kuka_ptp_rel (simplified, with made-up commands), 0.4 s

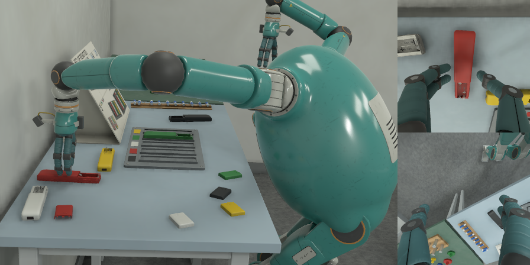R joints -40 94 104 121 -60 115 126, 283 -421 230, 0 0 -100, 0 100 0, 126, tips 0 -75 146, 12 74 147, -12 74 147. L joints 113 96 -93 87 -76 79 -51, 519 480 40, 0 0 -100, 43 -90 0, 48, tips 0 33 146, 12 -32 147, -12 -32 147. Torso joints 357. Base. Camera -308 1510 537, 39 -87 -29, -90 -42 6

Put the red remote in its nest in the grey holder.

L: PTP_REL {A1 -1.70, A2 -0.56, A3 -0.37, A4 -0.26, A5 -0.15, A6 -2.07, A7 -0.19}
L: GRIP(48.3)
